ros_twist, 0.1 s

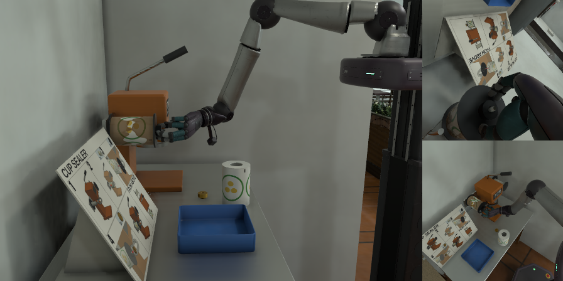R 704 -183 235, 98 -18 0, 18 95 -25, 52, tips 15 13 124, 24 81 126, 6 80 125, -10 40 66, -21 39 59. Base. Camera 836 1015 476, -23 -95 -22, -97 24 0

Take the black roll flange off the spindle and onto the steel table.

twist: {linear: {x: 0.000, y: 0.000, z: 0.000}, angular: {x: 0.00, y: 0.00, z: 0.00}}
gripper: {position: 0.029}
thumb: {thumb_x: 0.000, thumb_y: 0.000, thumb_z: 0.000}
index: {index_x: 0.000, index_y: 0.000, index_z: 0.000}
middle: {middle_x: 0.000, middle_y: 0.000, middle_z: 0.000}
ring: {ring_x: 0.000, ring_y: 0.000, ring_z: 0.000}
little: {little_x: 0.000, little_y: 0.000, little_z: 0.000}
cmd_vel: {linear: {x: 0.000, y: 0.000}, angular: {z: 0.00}}
